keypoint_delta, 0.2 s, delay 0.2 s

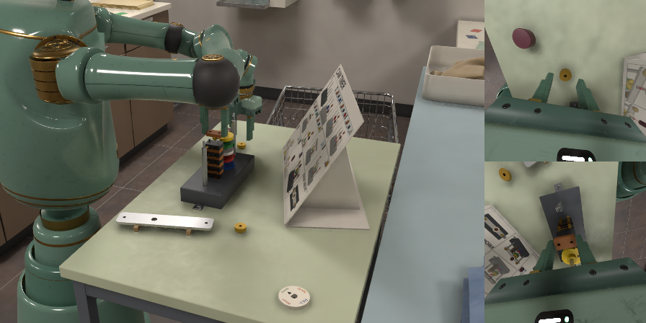R -65 496 1180, 0 100 0, -94 0 35, 39. L 1 614 1434, 0 100 0, 84 0 -55, 46. Base. Camera 662, 0 44 90, 100 0 0

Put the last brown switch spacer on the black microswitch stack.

R500505500489500505510500497 B500500500
